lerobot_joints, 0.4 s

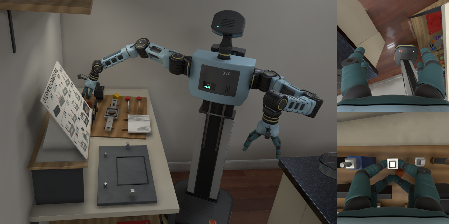R joints 78 122 -115 65 -70 41 -84, 67 -812 87, 12 -33 -94, -94 -35 1, 13, tips 19 -15 130, 19 15 130, -19 5 127, -19 -5 128. L joints 87 49 -71 88 -92 107 -51, 517 264 284, 0 0 -100, 0 -100 0, 112, tips 19 66 131, 19 -66 131, -19 -66 131, -19 66 131. Torso joints 728. Base. Camera 1672 181 978, -86 -24 -46, -31 95 9
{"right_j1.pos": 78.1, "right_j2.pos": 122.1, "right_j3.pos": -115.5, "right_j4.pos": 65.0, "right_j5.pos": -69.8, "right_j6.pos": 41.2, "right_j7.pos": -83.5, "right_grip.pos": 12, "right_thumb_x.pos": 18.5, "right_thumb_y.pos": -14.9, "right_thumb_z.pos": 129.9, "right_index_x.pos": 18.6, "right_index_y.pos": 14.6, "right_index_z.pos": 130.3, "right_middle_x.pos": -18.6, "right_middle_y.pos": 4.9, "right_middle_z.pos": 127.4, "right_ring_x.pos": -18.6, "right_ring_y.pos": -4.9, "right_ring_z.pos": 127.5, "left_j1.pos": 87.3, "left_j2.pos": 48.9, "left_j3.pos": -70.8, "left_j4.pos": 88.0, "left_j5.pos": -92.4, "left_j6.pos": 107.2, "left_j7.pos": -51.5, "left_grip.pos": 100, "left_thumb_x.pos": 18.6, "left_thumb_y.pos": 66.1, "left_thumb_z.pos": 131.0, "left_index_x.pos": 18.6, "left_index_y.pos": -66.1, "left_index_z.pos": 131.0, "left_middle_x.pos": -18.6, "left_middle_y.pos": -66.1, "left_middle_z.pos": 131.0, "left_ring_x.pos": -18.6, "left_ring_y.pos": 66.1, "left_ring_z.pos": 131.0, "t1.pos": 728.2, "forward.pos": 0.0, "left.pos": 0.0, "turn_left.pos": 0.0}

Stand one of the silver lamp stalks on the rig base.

{"right_j1.pos": 74.7, "right_j2.pos": 126.4, "right_j3.pos": -107.0, "right_j4.pos": 69.3, "right_j5.pos": -73.0, "right_j6.pos": 46.3, "right_j7.pos": -81.7, "right_grip.pos": 0, "right_thumb_x.pos": 18.5, "right_thumb_y.pos": 9.0, "right_thumb_z.pos": 117.8, "right_index_x.pos": 18.6, "right_index_y.pos": -21.4, "right_index_z.pos": 107.3, "right_middle_x.pos": -18.6, "right_middle_y.pos": -20.1, "right_middle_z.pos": 108.9, "right_ring_x.pos": -18.6, "right_ring_y.pos": 21.3, "right_ring_z.pos": 109.0, "left_j1.pos": 87.3, "left_j2.pos": 48.8, "left_j3.pos": -70.8, "left_j4.pos": 88.0, "left_j5.pos": -92.4, "left_j6.pos": 107.2, "left_j7.pos": -51.5, "left_grip.pos": 100, "left_thumb_x.pos": 18.6, "left_thumb_y.pos": 66.1, "left_thumb_z.pos": 131.0, "left_index_x.pos": 18.6, "left_index_y.pos": -66.1, "left_index_z.pos": 131.0, "left_middle_x.pos": -18.6, "left_middle_y.pos": -66.1, "left_middle_z.pos": 131.0, "left_ring_x.pos": -18.6, "left_ring_y.pos": 66.2, "left_ring_z.pos": 131.0, "t1.pos": 728.3, "forward.pos": 0.0, "left.pos": 0.0, "turn_left.pos": 0.0}
